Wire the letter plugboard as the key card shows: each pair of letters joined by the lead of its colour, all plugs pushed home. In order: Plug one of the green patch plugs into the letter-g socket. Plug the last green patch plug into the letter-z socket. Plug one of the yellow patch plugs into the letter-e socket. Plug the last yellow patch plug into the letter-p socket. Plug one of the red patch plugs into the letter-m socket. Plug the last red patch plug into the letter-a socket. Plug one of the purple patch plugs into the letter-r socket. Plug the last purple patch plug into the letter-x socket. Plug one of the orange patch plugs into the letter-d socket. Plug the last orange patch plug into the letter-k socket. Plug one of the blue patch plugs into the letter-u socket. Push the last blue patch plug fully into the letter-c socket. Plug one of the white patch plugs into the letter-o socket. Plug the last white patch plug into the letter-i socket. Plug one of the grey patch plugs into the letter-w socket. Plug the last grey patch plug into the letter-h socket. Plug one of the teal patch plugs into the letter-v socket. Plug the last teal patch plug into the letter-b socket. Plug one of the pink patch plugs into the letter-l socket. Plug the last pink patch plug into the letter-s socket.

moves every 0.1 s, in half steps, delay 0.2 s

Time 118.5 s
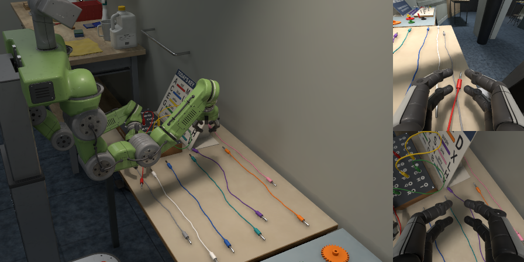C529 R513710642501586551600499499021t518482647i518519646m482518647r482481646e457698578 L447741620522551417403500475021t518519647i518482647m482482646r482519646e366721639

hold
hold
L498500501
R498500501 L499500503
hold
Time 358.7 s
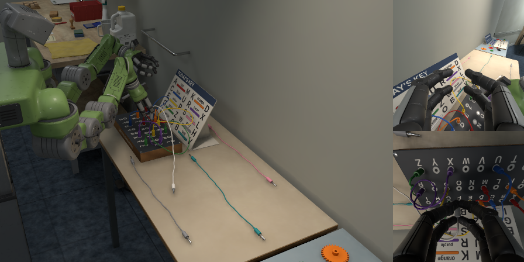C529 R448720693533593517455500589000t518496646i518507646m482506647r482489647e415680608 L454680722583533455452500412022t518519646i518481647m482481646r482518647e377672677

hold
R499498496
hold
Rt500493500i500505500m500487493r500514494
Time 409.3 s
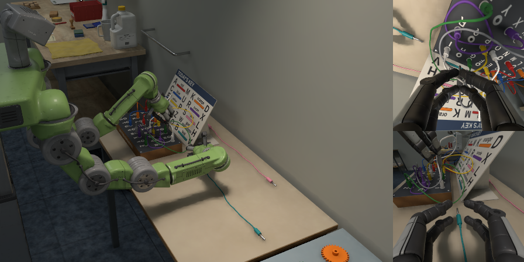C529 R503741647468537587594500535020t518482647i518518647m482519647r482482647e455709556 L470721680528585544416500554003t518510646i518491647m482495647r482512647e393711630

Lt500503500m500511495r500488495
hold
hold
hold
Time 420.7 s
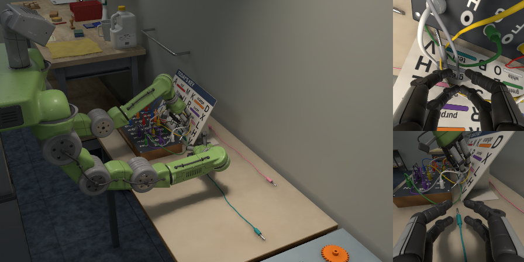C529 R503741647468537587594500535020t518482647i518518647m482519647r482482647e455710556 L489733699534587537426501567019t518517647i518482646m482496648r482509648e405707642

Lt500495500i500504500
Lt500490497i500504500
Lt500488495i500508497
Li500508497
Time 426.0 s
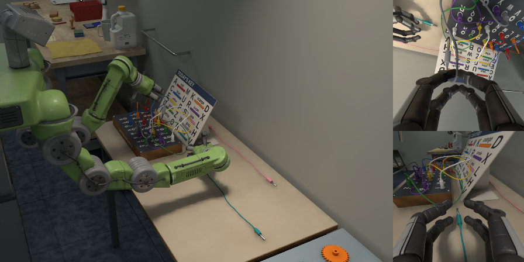C529 R503741647468537587594500535020t518482647i518518647m482519647r482482647e455710556 L463687667549568554426500567000t518503644i518492644m482495649r482507649e387706623

L504500480501496497500
L508500466505492496500
L513504454506490494500
L515510441508488493500
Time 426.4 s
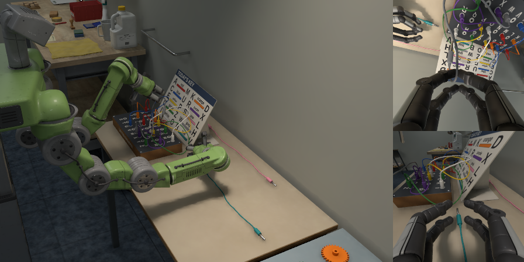C529 R503741647468537587594500535020t518482647i518518647m482519647r482482647e455710556 L464688664548567557424500565000t518503644i518492644m482495649r482507649e388707620

L515520436512484492500
L514532437513482489500
L511544442513482489500
L508554451514484491500
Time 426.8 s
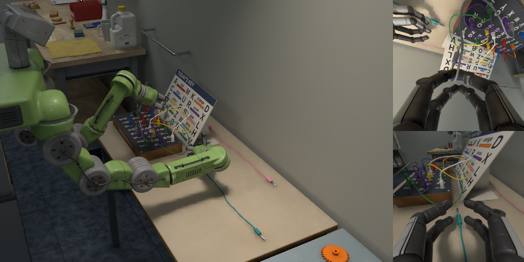C529 R503741647468537587594500535020t518482647i518518647m482519647r482482647e455710556 L468692651545559567417501556000t518503644i518492644m482495649r482507649e387712613

L504560461513486494500
L501564470511488494500
L499568477509490495500
L499570484509492495500
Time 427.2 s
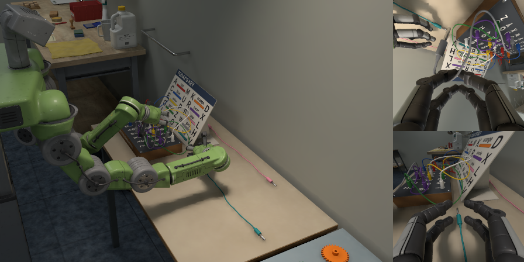C529 R503741647468537587594500535020t518482647i518518647m482519647r482482647e455710556 L469704642540549577411500546000t518504644i518492644m482495649r482507649e383718609

L498572486507492496500
L497572490505494496500
L498570492504496499500
L498562494502498499500
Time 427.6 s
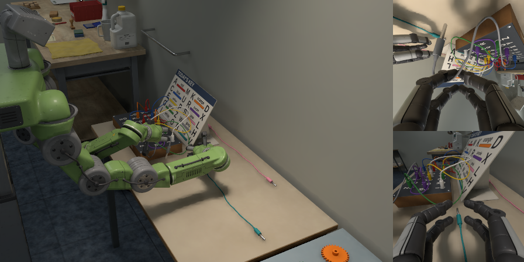C529 R503741647468537587594500535020t518482647i518518647m482519647r482482647e455710556 L469720639537544582409501541000t518504644i518492644m482495649r482507649e379724609

L497552497502498499500
L497544497
L497536497
L497528497498500501500
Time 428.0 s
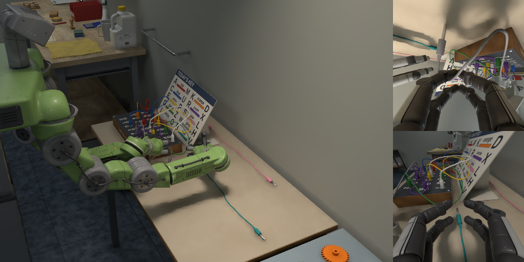C529 R503741647468537587594500535020t518482647i518518647m482519647r482482647e455710556 L469732639535542583408500539000t518504644i518492644m482495649r482507649e376727609

L496522495496500501500
L493520492492500502500
L491518486487500504500
L490516482485500507500
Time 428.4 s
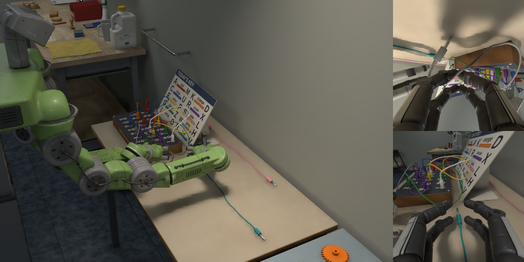C529 R503741647468537587594500535020t518482647i518518647m482519647r482482647e455710556 L469737637535545582408500539000t518504644i518492644m482495649r482507649e375727609

L490518480483500507500
L488520476480500509500
L488522475474500510500
L488524475470500512500
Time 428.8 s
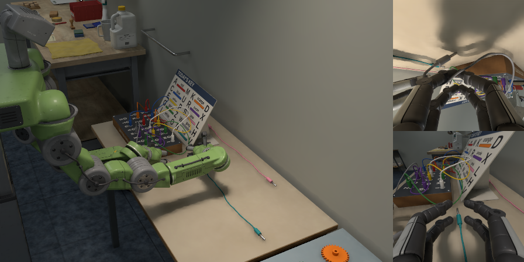C529 R503741647468537587594500535020t518482647i518518647m482519647r482482647e455710556 L467742633532557576408500539000t518504644i518492644m482495649r482507649e376727609

L488526475470500512500
L488524475471500514500
L489520478471500514500
L494510487482500508500
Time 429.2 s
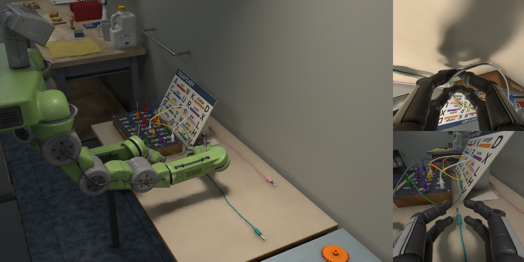C529 R503741647468537587594500535020t518482647i518518647m482519647r482482647e455710556 L464748627527574562408500539000t518504644i518492644m482495649r482507649e377724609

L496502495
hold
hold
Lt500507503i500498503m500496498r500503498
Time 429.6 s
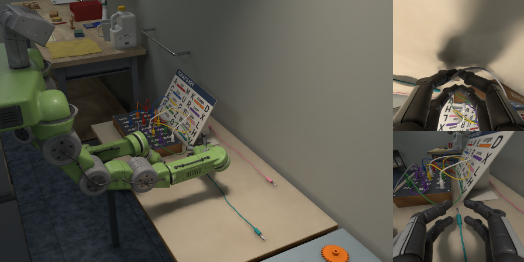C529 R503741647468537587594500535020t518482647i518518647m482519647r482482647e455710556 L463750625524580555408500539000t518504644i518492644m482495649r482507649e377723610

Lt500514503i500492504m500490498r500508498
Lt500521502i500484503m500485498r500514498
Lt500525500i500478501m500482500r500517500
Lt500523499i500476499m500481500r500518500
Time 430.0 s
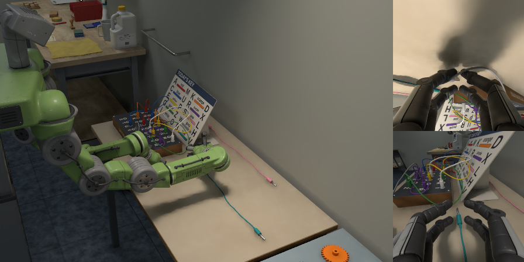C529 R503741647468537587594500535020t518482647i518518647m482519647r482482647e455710556 L463750625524580555408500539017t518517647i518485647m482487647r482514647e377723610

Lt500510499i500487499m500486500r500514500
Lt500500499i500496499
Lt500496501i500502500
Lt500498500i500505499m500508499r500492499
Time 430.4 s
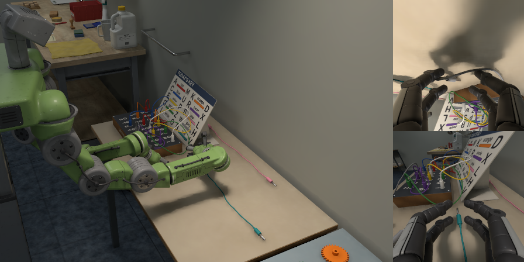C529 R503741647468537587594500535020t518482647i518518647m482519647r482482647e455710556 L463750625524580555408500539055t518536646i518465647m482468647r482532647e377723610

Lt500494499i500512498m500515497r500484497
Lt500492498i500514497m500517496r500482496
Lt500494499i500509498m500510498r500490498
Lt500497500i500503500m500504500r500497500
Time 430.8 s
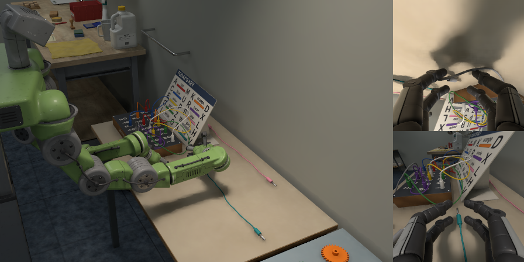C529 R503741647468537587594500535020t518482647i518518647m482519647r482482647e455710556 L463750625524580555408500539038t518529645i518476645m482480644r482519644e377723610

Lt500499501m500500502r500500502
Lt500500501i500499502m500499502r500502502
L498496501r500501501
L498492501
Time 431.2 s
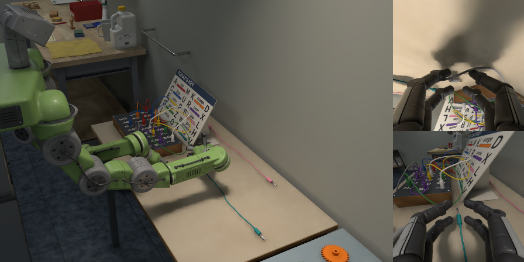C529 R503741647468537587594500535020t518482647i518518647m482519647r482482647e455710556 L463750625524580555408500539033t518526646i518478645m482483645r482517645e377723610

L498484501
L498474501m500499500
L499456504
L499440511i500499500
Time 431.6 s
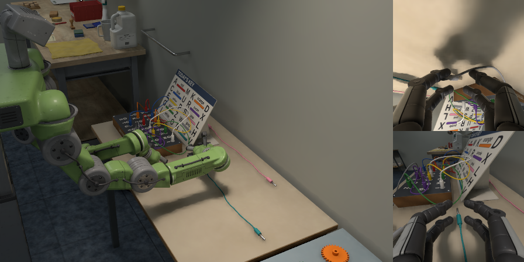C529 R503741647468537587594500535020t518482647i518518647m482519647r482482647e455710556 L463747625524580555408500539033t518527646i518478646m482483646r482517646e378722610

L500420521r500501500
L501406535
L499406551502500499500
L500414565t500503501i500494501m500488501r500512501
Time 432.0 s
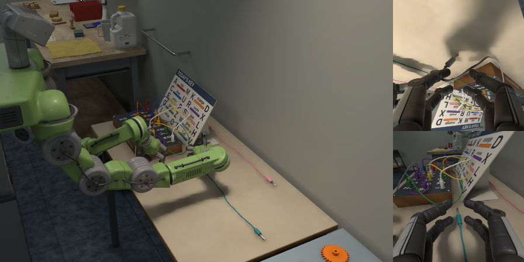C529 R503741647468537587594500535020t518482647i518518647m482519647r482482647e455710556 L464730630524580555408501539034t518526646i518477646m482482646r482517646e382716610

L497424576504498499500t500507501i500490501m500485501r500515501
L492432587t500506500i500491500
L490444593504500499500
L487454597r500503500
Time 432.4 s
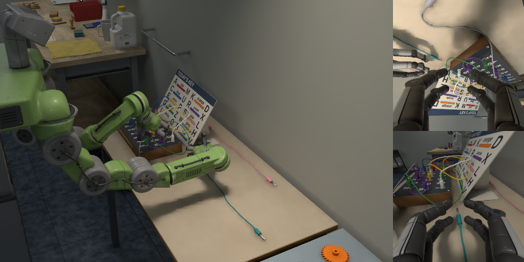C529 R503741647468537587594500535020t518482647i518518647m482519647r482482647e455710556 L463714646524579556408500539048t518532647i518469647m482470647r482530647e386711614

L483462600
L480468603503500497500
L478476603
L476480604
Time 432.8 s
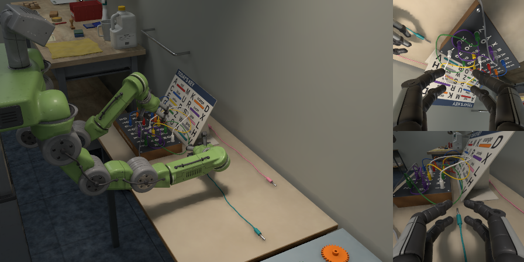C529 R503741647468537587594500535020t518482647i518518647m482519647r482482647e455710556 L461706668525578557408501539051t518533646i518467647m482467647r482533647e389709621

L474486603
L472488603
L472492603504500499500
L470496604
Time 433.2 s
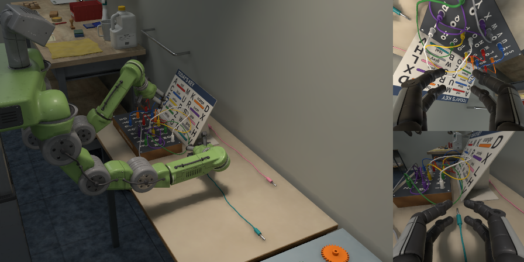C529 R503741647468537587594500534020t518482647i518518647m482519647r482482647e455710556 L455702691525578557408501539051t518533646i518467647m482467647r482533647e390707631

L468498605
L469498600
L472502589
L476502575
